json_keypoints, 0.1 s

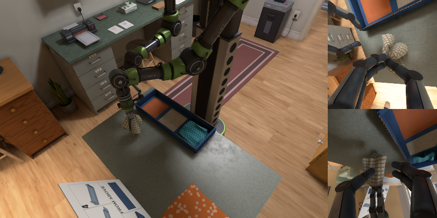R 512 -35 142, 24 61 -76, -90 42 5, 36, tips 0 -24 143, 12 28 145, -12 29 145. L 584 47 177, -12 -33 -94, 30 89 -35, 0, tips 0 15 144, 12 1 145, -12 1 146. Base. Camera 828 678 950, -38 -52 -77, -75 65 -7
{"right": {"points": [483.3, -107.3, 232.6, 537.1, -46.4, 140.1, 486.8, -22.9, 143.0], "thumb": [0.0, -24.4, 143.1], "index": [11.5, 28.1, 145.3], "middle": [-11.5, 28.7, 145.5]}, "left": {"points": [598.3, 86.4, 290.1, 587.3, 56.3, 174.0, 581.4, 38.5, 181.0], "thumb": [0.0, 14.5, 144.1], "index": [11.5, 1.4, 145.2], "middle": [-11.5, 1.3, 145.6]}, "base": [0.0, 0.0, 0.000]}

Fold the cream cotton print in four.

{"right": {"points": [490.1, -81.1, 203.8, 552.1, -21.4, 112.8, 486.9, 9.2, 117.0], "thumb": [0.0, -34.8, 146.0], "index": [11.5, 34.4, 146.9], "middle": [-11.5, 34.0, 147.0]}, "left": {"points": [598.4, 86.5, 290.0, 587.4, 56.4, 173.9, 581.5, 38.5, 180.9], "thumb": [0.0, 10.6, 142.8], "index": [11.5, 4.1, 144.0], "middle": [-11.5, 4.8, 144.1]}, "base": [0.0, 0.2, 0.000]}
